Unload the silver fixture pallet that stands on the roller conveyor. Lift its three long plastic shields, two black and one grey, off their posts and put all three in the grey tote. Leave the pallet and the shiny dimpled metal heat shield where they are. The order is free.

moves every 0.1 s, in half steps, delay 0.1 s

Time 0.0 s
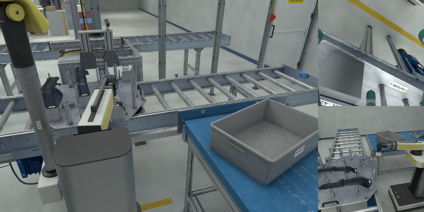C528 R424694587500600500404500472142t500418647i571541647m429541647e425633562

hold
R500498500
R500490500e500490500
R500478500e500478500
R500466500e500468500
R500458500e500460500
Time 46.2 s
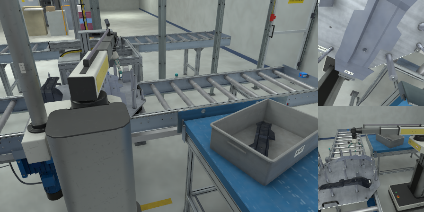C528 R412645666493600498598507521142t500391627i596555629m404555628e418584642

R500560500e498546499
R500558500e500546500
R500560500e500546500
R500560500e500546500
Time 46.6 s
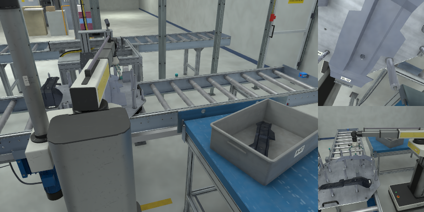C528 R412655666494600498598506521142t500391627i596555629m404555628e418594642

R500560500e500546500
R500560500e500546500
R500560500e500546500
R500560500e500546500
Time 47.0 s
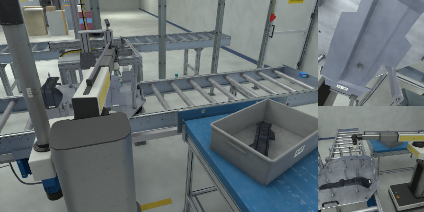C528 R412665666494600498598506521142t500391627i596555629m404555628e418604642

R500560500e500546500
R500558500e500546500
R500550500e500546500
R500538500e502538501
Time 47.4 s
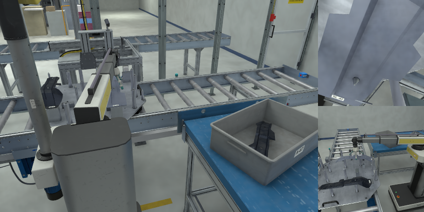C528 R412675666494600498598506521142t500391627i596555629m404555628e418614642

hold
hold
R501498498
hold
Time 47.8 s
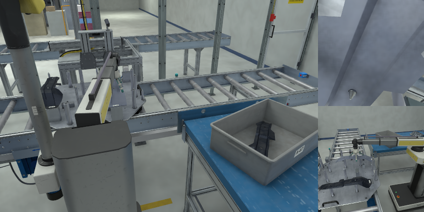C528 R412680666493600498598507521142t500391627i596555629m404555628e418619642

hold
Rt500501501i499500501m501499501
Rt500505504i496498503m504497503
Rt500505505i495497504m505497504
Rt500505504m505497503
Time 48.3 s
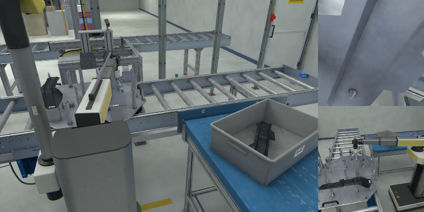C528 R412680666493600498598507521142t500394629i593554631m407554631e418619642

Rt500505505i497498502m505497503
Rt500506505i497498502m505497503
Rt500505504i497498501m505497503
Rt500506504i497498501m505497504
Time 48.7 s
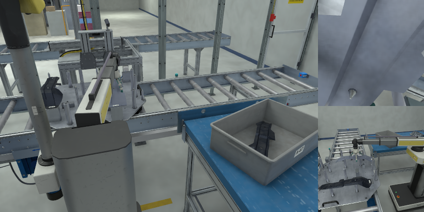C528 R412680666493600498598507521142t500401636i589551634m413550634e418619642

Rt500506504i497498502
Ri495497504m503499503
Rt500504503m503498503
Rt500504502i496498503m504498503
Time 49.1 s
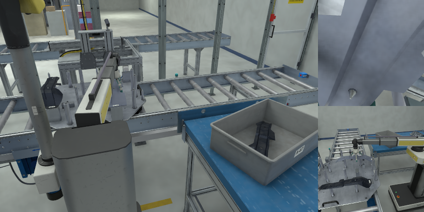C528 R413680666493600498598507521142t500407640i584548637m417548638e418619642

Rt500504502i497498503m500499500
Rt500503502i497498503
Ri497498503m499500499
Rt500501501i496498503
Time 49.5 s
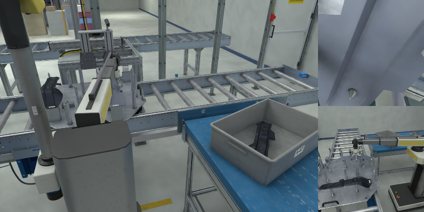C528 R413680666493600498598507521142t500411642i581546640m418547639e418619642

Rt500498499i495497504
Ri495497503m499501499
Rt500499500i498499501m500500501
R500500500t500505502i493496503m506497503
Rt500510504i488493505m512493506
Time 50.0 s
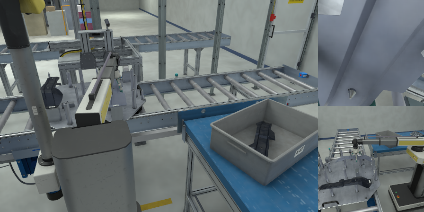C528 R413680666493600498598507521142t500409642i576544643m417548638e418619642

Rt500511504i485491506m513492507
Ri488492505m509494505
Rt500512505i490491505m509493505
Ri493491504m507493504
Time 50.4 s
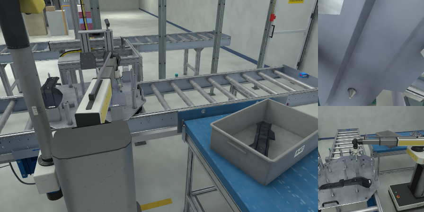C528 R413680666493600498598507520142t500414643i568542646m425545642e418619642

Rt500511504
hold
Ri494490504m505492504
hold
hold
Rt500512505i493489504
hold
Ri494488503m505492503
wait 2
Rt500513505i495489503m503492503
R497500501
R497498501
R497494501t500514505i496489503
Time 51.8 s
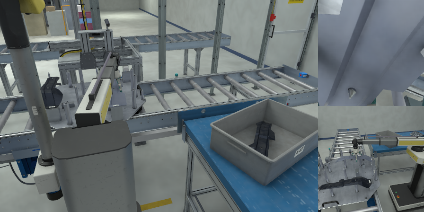C528 R413680666493600498598507520142t500413643i568541646m425544642e418619642

R498492499
R498490499
R498490499
R498490499
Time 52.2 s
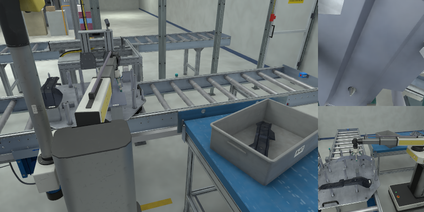C528 R413678666493600498598507520142t500415644i568541647m425544642e418617642

R498492499i498489502m502492502
R500494500
R500496500
hold
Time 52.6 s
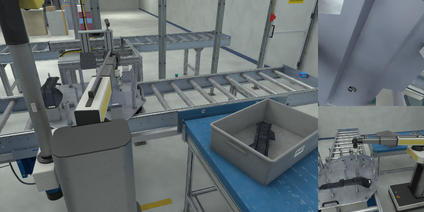C528 R412677666493600498598507520142t500415644i568540647m425544642e418616642

R500498500
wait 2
R500496500t500514505
R500488500e500490500
R500476500e500478500
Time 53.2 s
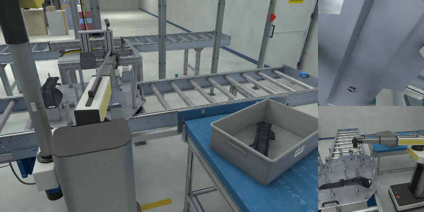C528 R412676666493600498598507521142t500415644i569540647m425544642e418615642

R501462498e500464500
R501450498e500456500
R501440498e502452501
R500438500e502454501
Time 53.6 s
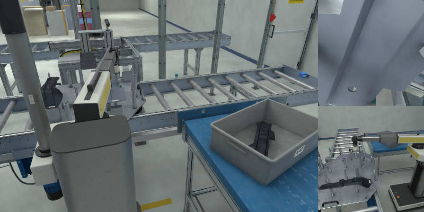C528 R412668666493600498598507521142t500415644i569540647m425544642e418609642

R500438500e502454501
R500440500e500454500
R500438500e500454500
R500440500e500454500
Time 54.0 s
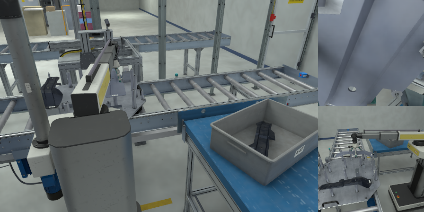C528 R412658666493600498598507521142t500415644i568540647m425544642e418599642

R500440500e500454500
R500438500e500454500
R500438500e500454500
R501440498e500454500
